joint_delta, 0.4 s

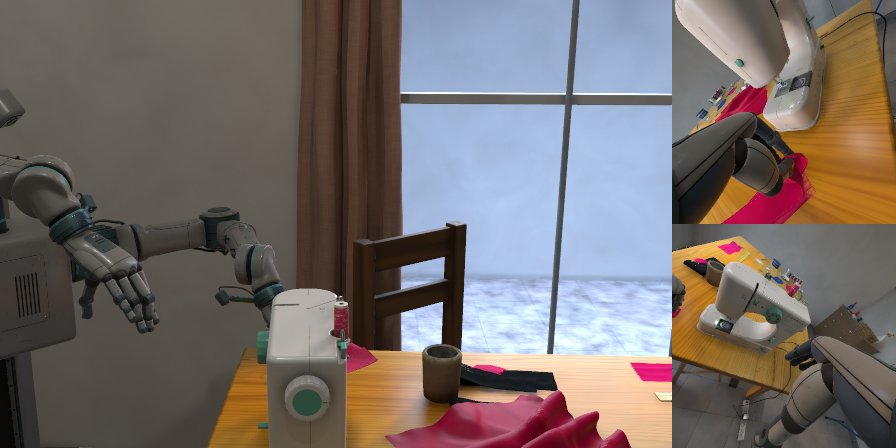R joints 158 -1 24 75 11 -56 8, 599 0 1029, 0 0 -100, 88 48 0, 93, tips 15 -10 122, 21 103 119, 4 105 123, -13 105 119, -28 101 98. L joints 109 87 74 113 -90 -67 51, 546 355 802, 6 0 -100, -100 0 -6, 0, tips 17 -44 118, 23 -55 121, 4 -48 122, -12 -48 120, -28 -50 106. Torso joints 611. Camera 1686 -515 1488, -73 63 -26, 66 75 0

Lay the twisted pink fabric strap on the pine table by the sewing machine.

L489484485512480507535501t502482491i496519491m501507496r500500500l500500500
